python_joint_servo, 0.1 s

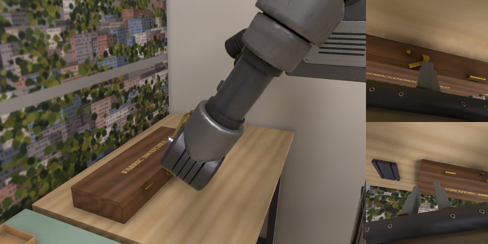R joints 59 47 -93 129 -70 -62 136, 428 -267 179, 51 1 -86, -36 91 -20, 30. L joints 30 9 -81 89 13 -79 70, 476 1 68, 55 1 -83, -2 100 0, 0. Torso joints 944. Base. Camera 42 770 553, 42 -83 -35, -89 -45 -1
right.servo_j([1.034, 0.828, -1.627, 2.250, -1.219, -1.083, 2.372])
right.gripper.move(0.030)
left.servo_j([0.524, 0.158, -1.418, 1.546, 0.222, -1.387, 1.219])
left.gripper.move(0.000)
torso.move(0.944)
base.move(0.000, 0.000, 0.000)

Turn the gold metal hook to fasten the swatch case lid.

right.servo_j([1.035, 0.826, -1.628, 2.250, -1.221, -1.083, 2.375])
left.servo_j([0.515, 0.140, -1.433, 1.478, 0.230, -1.334, 1.228])
